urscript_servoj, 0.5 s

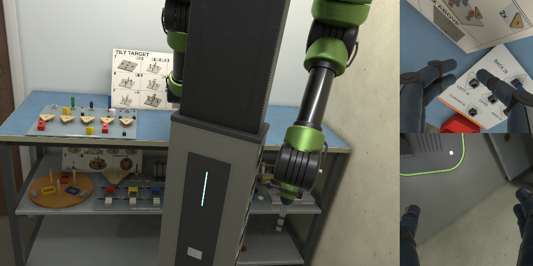R joints 0 -47 123 0 -104 0, 129 -220 758, 21 0 -98, 98 0 21, 126, tips 0 -75 146, 12 74 147, -12 74 147. L joints 19 26 96 25 -89 145, 629 365 997, 1 0 -100, 93 -38 1, 27, tips 0 22 145, 12 -21 146, -12 -21 146. Torso joints 653. Base. Camera -948 -214 1509, 86 28 -42, 36 -93 12
servoj([-0.0025, -0.8277, 2.1452, -0.0004, -1.8080, -0.0007]) # right
rq_move(0) # right
set_thumb([0.000, -0.075, 0.146]) # right
set_index([0.012, 0.074, 0.147]) # right
set_middle([-0.012, 0.074, 0.147]) # right
servoj([0.3382, 0.4524, 1.6696, 0.4377, -1.5529, 2.5377]) # left
rq_move(201) # left
set_thumb([0.000, 0.022, 0.145]) # left
set_index([0.012, -0.021, 0.146]) # left
set_middle([-0.012, -0.021, 0.146]) # left
set_torso([0.653])
set_base([0.000, 0.000, 0.0000])

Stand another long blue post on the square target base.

servoj([0.5859, 0.3586, 1.8185, 0.4787, -1.6235, 2.5150]) # left
set_index([0.012, -0.022, 0.147]) # left
set_base([0.000, 0.000, 0.0001])
